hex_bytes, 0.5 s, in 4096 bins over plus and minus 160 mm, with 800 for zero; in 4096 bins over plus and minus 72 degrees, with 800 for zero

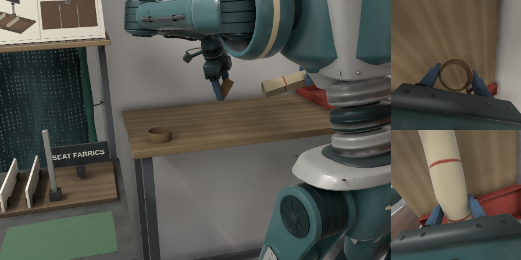R 359 324 1422, 1 100 -1, -8 1 100, 52. L 76 328 1353, 21 93 31, 34 -37 86, 69. Base. Camera 427, -1 33 95, 100 4 0

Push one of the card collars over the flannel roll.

8008008008008008009CF6F7A388EA75F54262D663800800800
